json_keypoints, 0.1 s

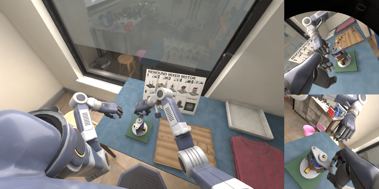R 426 146 134, 0 0 -100, -25 97 0, 0, tips 18 36 105, 19 56 108, 6 45 72, -10 41 64, -22 40 57. L 350 286 154, 10 -18 -98, -46 87 -21, 19, tips 15 -30 125, 21 -64 125, 4 -65 126, -12 -65 122, -28 -67 109. Base. Camera 105 28 764, 60 22 -77, 34 -94 0
{"right": {"points": [426.6, 146.0, 254.2, 428.9, 136.5, 134.2, 423.9, 155.9, 134.3], "thumb": [17.5, 36.4, 105.1], "index": [19.0, 56.4, 108.3], "middle": [6.2, 44.6, 71.8], "ring": [-10.1, 41.2, 64.1], "little": [-21.6, 40.1, 57.4]}, "left": {"points": [337.8, 308.1, 271.4, 340.9, 303.5, 149.9, 358.9, 269.4, 158.0], "thumb": [15.0, -29.9, 124.6], "index": [21.0, -64.0, 125.3], "middle": [4.1, -64.5, 125.5], "ring": [-12.4, -65.2, 121.7], "little": [-27.6, -67.4, 109.5]}, "base": [0.0, 0.0, 0.000]}

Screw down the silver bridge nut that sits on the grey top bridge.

{"right": {"points": [426.3, 145.5, 253.9, 428.9, 134.9, 133.9, 423.3, 156.6, 133.9], "thumb": [19.5, 33.4, 105.1], "index": [18.0, 60.4, 108.3], "middle": [6.2, 44.6, 71.0], "ring": [-10.1, 41.2, 64.3], "little": [-21.3, 40.1, 56.7]}, "left": {"points": [337.7, 307.8, 271.4, 340.8, 303.4, 149.9, 358.8, 269.3, 158.0], "thumb": [15.1, -29.5, 124.7], "index": [21.0, -64.1, 125.3], "middle": [4.1, -64.4, 126.1], "ring": [-12.5, -65.7, 121.7], "little": [-27.5, -67.3, 109.4]}, "base": [-0.2, -0.1, 0.000]}
